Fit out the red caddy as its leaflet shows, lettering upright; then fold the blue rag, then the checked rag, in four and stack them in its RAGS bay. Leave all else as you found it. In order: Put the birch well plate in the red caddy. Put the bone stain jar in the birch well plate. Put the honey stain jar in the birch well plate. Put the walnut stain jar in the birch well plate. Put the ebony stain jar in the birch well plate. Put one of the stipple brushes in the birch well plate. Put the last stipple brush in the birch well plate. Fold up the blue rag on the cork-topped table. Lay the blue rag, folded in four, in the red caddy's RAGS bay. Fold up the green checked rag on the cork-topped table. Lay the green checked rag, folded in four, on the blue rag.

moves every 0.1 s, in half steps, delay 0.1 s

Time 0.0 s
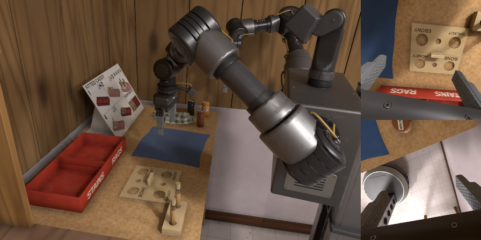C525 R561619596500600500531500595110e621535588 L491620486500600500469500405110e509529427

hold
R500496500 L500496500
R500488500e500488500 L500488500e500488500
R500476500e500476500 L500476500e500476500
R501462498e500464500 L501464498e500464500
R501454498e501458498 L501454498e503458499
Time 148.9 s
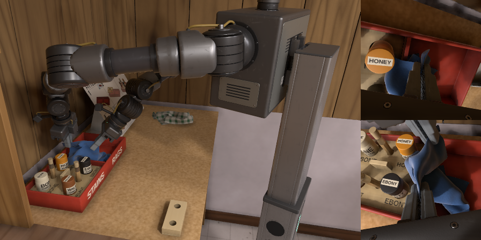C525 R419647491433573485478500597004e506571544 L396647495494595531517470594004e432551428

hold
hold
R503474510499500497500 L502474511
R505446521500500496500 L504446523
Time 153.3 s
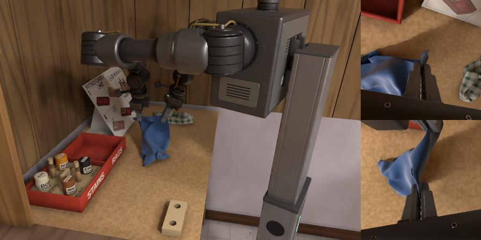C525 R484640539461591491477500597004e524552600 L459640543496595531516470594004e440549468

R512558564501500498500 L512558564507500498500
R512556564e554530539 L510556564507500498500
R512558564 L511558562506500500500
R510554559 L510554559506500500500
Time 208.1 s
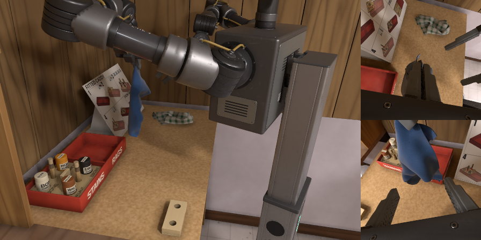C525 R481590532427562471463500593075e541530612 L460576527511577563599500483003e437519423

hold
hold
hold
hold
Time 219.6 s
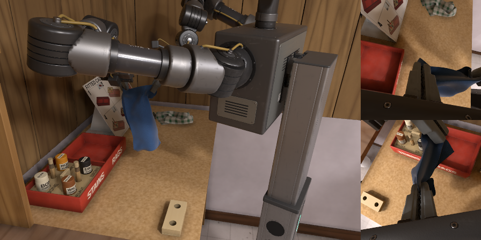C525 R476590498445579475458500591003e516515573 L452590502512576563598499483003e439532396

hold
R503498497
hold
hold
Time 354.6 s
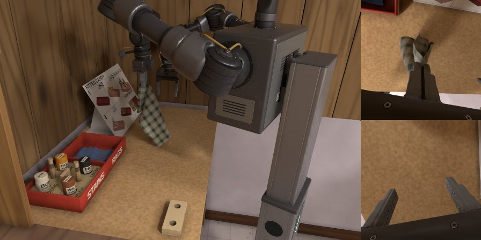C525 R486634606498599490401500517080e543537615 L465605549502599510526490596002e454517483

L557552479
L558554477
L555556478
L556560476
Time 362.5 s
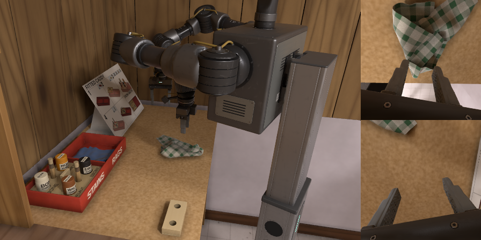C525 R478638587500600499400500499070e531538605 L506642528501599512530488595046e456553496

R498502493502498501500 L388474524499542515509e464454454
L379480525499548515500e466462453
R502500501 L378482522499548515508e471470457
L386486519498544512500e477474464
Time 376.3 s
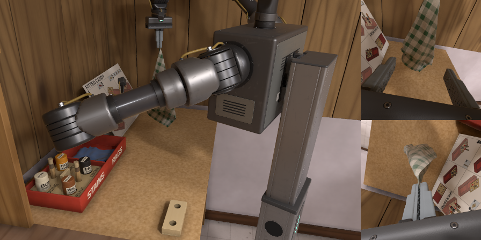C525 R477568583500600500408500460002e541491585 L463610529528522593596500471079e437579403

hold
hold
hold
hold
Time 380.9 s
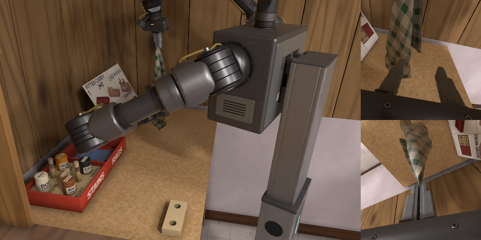C525 R477567583512596527409500542002e531489566 L483625547523526594597500476050e440596426

hold
hold
hold
hold
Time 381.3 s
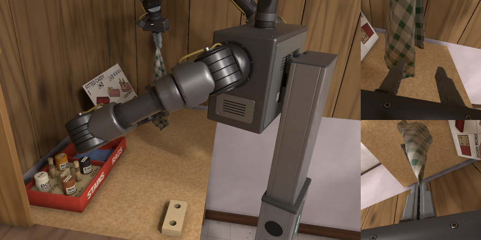C525 R477567583512596527409500542002e531489566 L483625547523526594597500476050e440596425

hold
hold
hold
hold
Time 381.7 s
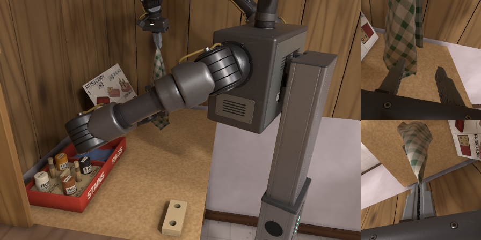C525 R477567583512596527409500542002e531489566 L483625547523526594597500476050e440596425

hold
hold
hold
hold
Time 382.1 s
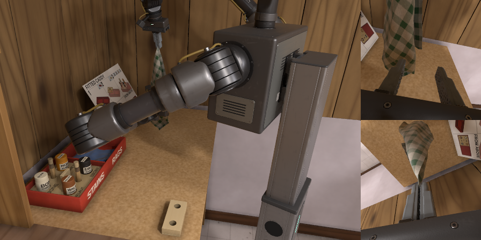C525 R477567583512596527409500542002e531489566 L483625547523526594597500476050e440596425

hold
hold
hold
hold
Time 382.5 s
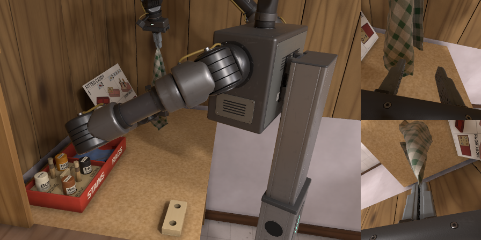C525 R477567583512596527409500542002e531489566 L483625547523526594597500476050e440596425

hold
hold
hold
hold
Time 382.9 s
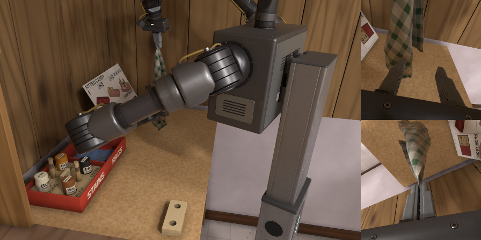C525 R477567583512596527409500542002e531489566 L483625547523526594597500476050e440596425

hold
hold
hold
R500500500500508500500e497500490 L501502503498496499500
R500500500500518500500e496502488 L502504507498494499503
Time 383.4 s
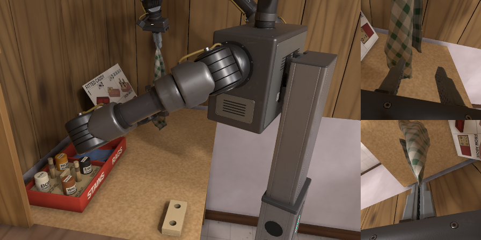C525 R477567583512596527409500542002e531489566 L483625547523526594597500476050e440596425

R501500498497524501500 L503504508500492500500
R502500501497528501500e493504491 L502504507500492500500
R502500501497530501500 L502506507500492500495
R500498500499530502500 L503506510500492500494
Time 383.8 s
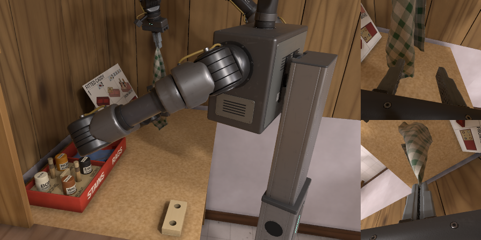C525 R477568583516596524417500556002e530490564 L484625548518527595598500481053e441598427

R501500498499530502500e490508492 L503508510499490502500
R500500500499530502500 L503508510499488502500
R502500501499530502500 L503506508500490500500
R500500500497530501500e494502493 L503506508500490500500
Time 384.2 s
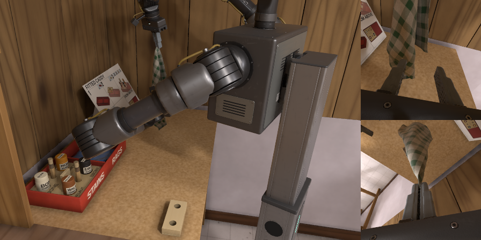C525 R477568583519596519431499572002e528491562 L484627550512527596599500488047e443602429

R500500500497530501500 L502504507500492500500
R501498498499528502500 L502504505500494500503
R501500498499522502500 L500502504502494501500
R500500500497516501500 L502504505500494500500
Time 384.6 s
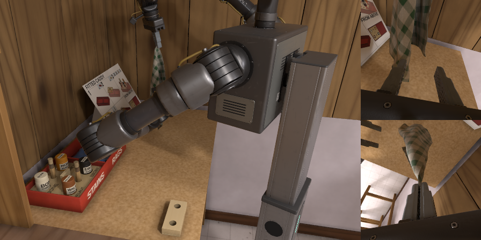C525 R477567583521597514448500585002e526492562 L484628552506527596600500493047e446605430

R500500500498510499500 L501502503500496500495
hold
L500500500
hold
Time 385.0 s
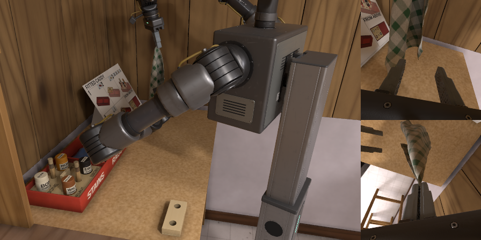C525 R477568583522597511455500589002e525494562 L485628553504527596600500496045e447607431

hold
hold
hold
hold
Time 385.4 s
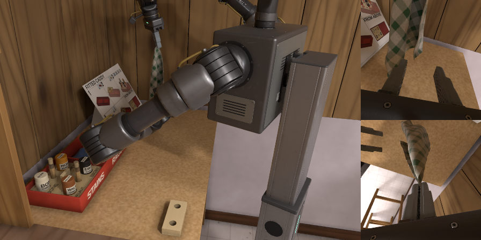C525 R477567583522597511455500589002e525494562 L484628552504527596600500496045e447607431

hold
hold
hold
hold
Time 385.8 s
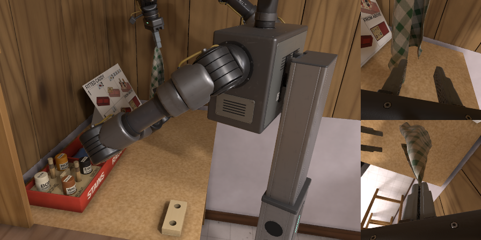C525 R477567583522597511454500589002e525493562 L484628552504527596600500496045e447607431

hold
hold
hold
hold
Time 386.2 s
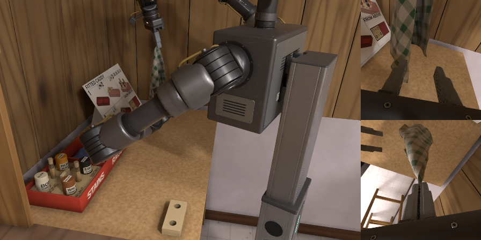C525 R477567583522597511454500589002e525493562 L485628553504527596600500496045e447607431

hold
hold
hold
hold
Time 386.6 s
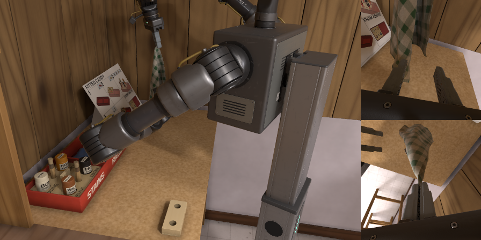C525 R477567583522597511454500589002e525493562 L485628552504527596600500496045e447607431

hold
hold
hold
hold
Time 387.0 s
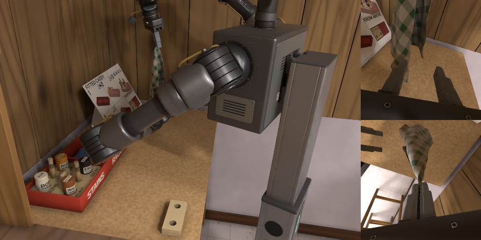C525 R477567583522597511454500589002e525493562 L484628552504527596600500496045e447607431

hold
hold
hold
hold
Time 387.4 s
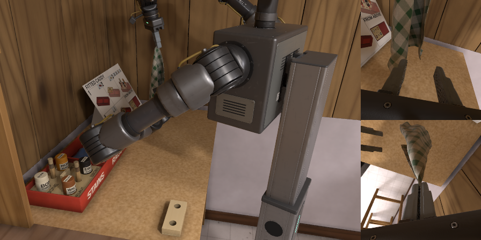C525 R477567583522597511454500589002e525493562 L485628552504527596600500496045e447607431

hold
hold
hold
L506504519500500500492
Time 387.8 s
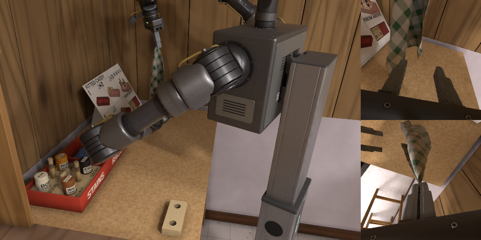C525 R477567583522597511454500589002e525493562 L484628552504527596600500496045e447607431

L509510538500500500485
L511512549
R501500503 L509514548
L507512543
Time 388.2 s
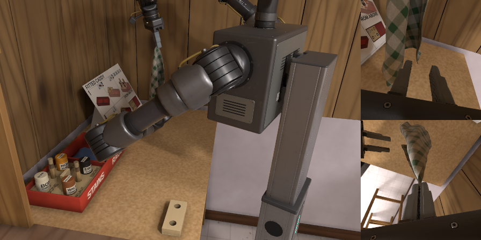C525 R477567583522597511454500589002e525493562 L486630560504527596600500496030e449608437

L505510538
L502510535e505498538
L501510537e506498536
L501510537
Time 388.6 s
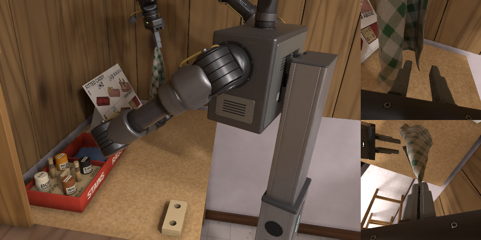C525 R477567583522597511454500589002e525494562 L487633568504527596600500496030e451610445

L502508533500500500484
L502506522
L500502511
hold
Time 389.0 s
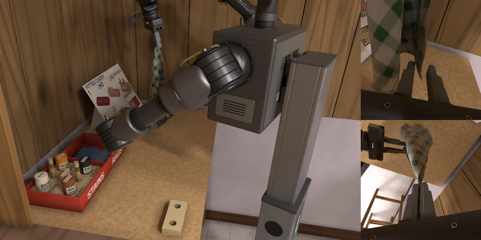C525 R477567583522597511454500589002e525494562 L487634574504526596600500496014e452610451

hold
L501500498500500500486
hold
hold
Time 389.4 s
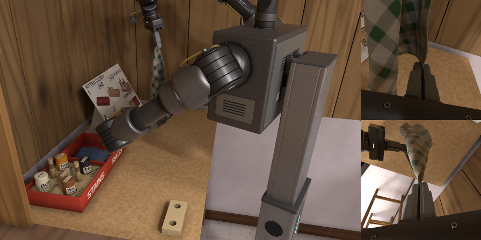C525 R477567583522597511454500589002e525494562 L487634574504526596600500496002e453610452

hold
L500500500
hold
hold
hold
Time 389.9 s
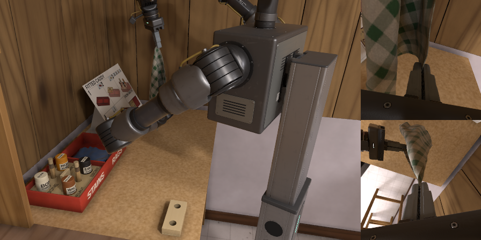C525 R477567583522597511454500589002e525494562 L487634574504526596600500496002e453610452

R499502502499508502500e507496505 L493488480494502500500
R497502503500514506500e508494514 L484476458485502501500
R494502504500518506500 L475468441480502501500
R494504504498518506500 L475466435480504501500
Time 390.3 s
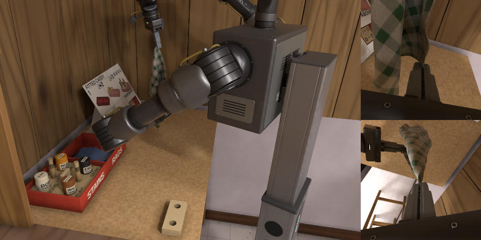C525 R477568583521597510459500591002e526493563 L486632570504531595600500495002e449606449

R492508505498520506500e504504519 L473466434478504500500
R489510507497524507500e506506524 L473464436478504502500
R489512507498526510500 L472462438478504502500
R488514508498528510500 L472460438476504502500
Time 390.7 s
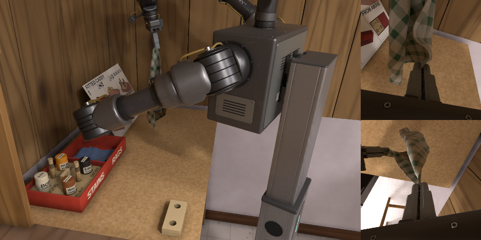C525 R475569584518598506472500596002e527494567 L480625557506544590600500493002e439592441

R486518508499528508500 L471456442470506501500
R483520506499526508500 L467454445463506503500
R480524507499526508500 L464452448458504503500e475350521
R482526508499526508500e497514518 L463452450457504505500e489354524
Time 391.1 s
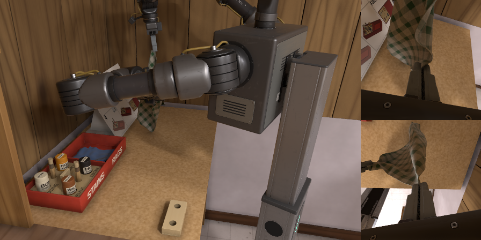C525 R472573585513599502492499600002e527498573 L474616545508560579599500490002e431569438

R484526509499526508500e496522526 L465450452457504507500
R485524507499526508500 L462444454457504507500
R485524505501526509500 L461444457456504505500
R485524505502524507500 L461450462456504505500
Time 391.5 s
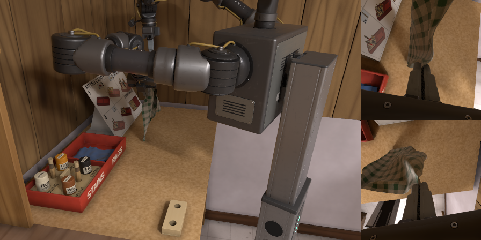C525 R468578587507600499511500599002e527502578 L466606535507581559599501487002e430542442

R485522505502524507500 L462452464453502506500
R485520505502522505500 L465454468452502508500e538402553
R490516505500518504500 L468452473452502508500e553388558
R492514503500514504500 L467452475454502508500e563390560
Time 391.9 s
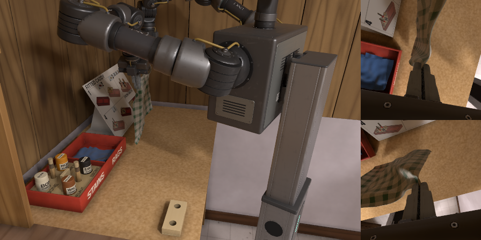C525 R465583588503600500527499596002e526506582 L459596527505595530599500485002e436523449

R494514504500514504500 L470456478461502507500e562408556
R494512504501512503500 L477464483470502506500e555432546
R494506500501508503500 L485478488481502504500e536460531
Le515486512
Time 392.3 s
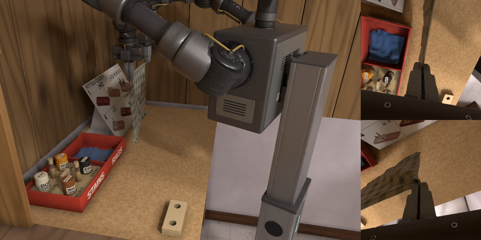C525 R464586589500600500537500593002e526509584 L453587523500600503599500484002e448504460

R498500499
hold
hold
hold
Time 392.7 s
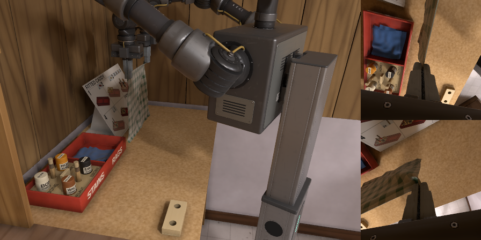C525 R463586589500600500538500593002e526509585 L452586522500600500599500483002e450503462

hold
L500500500
hold
hold
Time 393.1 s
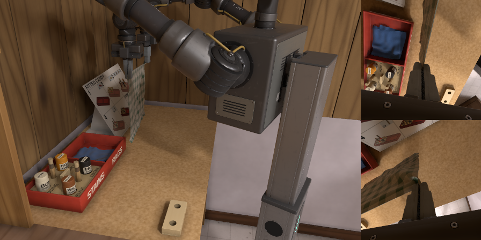C525 R463586589500600500538500593002e526509585 L452586523500600500599500483002e450503462

hold
hold
hold
hold
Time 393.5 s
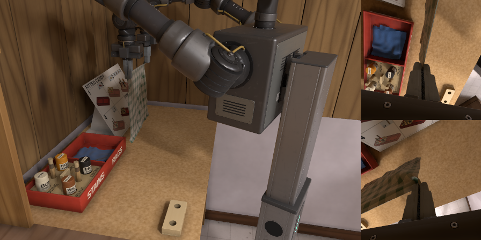C525 R463586589500600500538500593002e526509585 L452586523500600500599500483002e450503462

hold
hold
hold
hold
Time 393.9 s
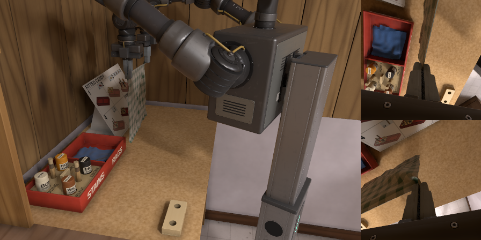C525 R463586589500600500538500593002e526509585 L452586523500600500599500483002e450503462

hold
hold
hold
hold
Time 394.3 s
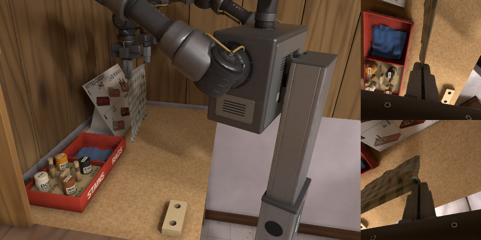C525 R463586589500600500538500593002e526509585 L452586523500600500599500483002e450503462

hold
hold
hold
hold
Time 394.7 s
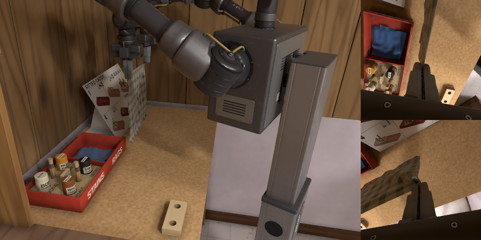C525 R463586589500600500538500593002e526509585 L452586523500600500599500483002e450503462

hold
hold
hold
hold
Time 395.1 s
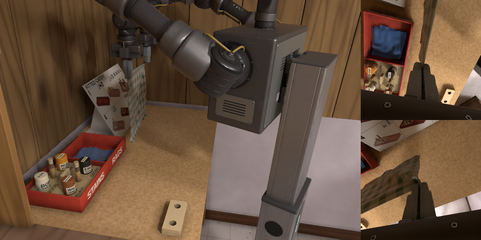C525 R463586589500600500538500593002e526509585 L452586523500600500599500483002e450503462

hold
R498522499 L498522499
R496546500 L496546500
R493562502 L493562502
R495564502 L495564502
